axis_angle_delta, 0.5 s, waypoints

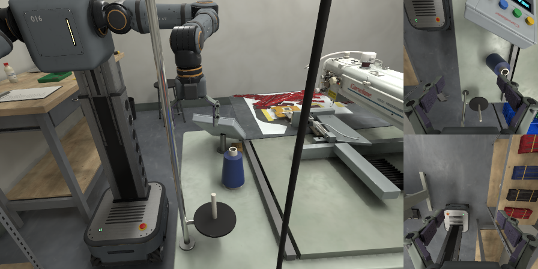R 641 -216 214, 0 0 -100, 0 -100 0, 106. L 418 456 200, 0 0 -100, 0 100 0, 106. Camera 993 476 498, -87 0 -49, 4 100 -7

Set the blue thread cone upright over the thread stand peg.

right position: 0.0 0.0 -0.3; rotation: 0.39 -0.89 -0.23 0.1
left position: 1.0 3.5 -0.8; rotation: 0.00 -0.01 1.00 30.3
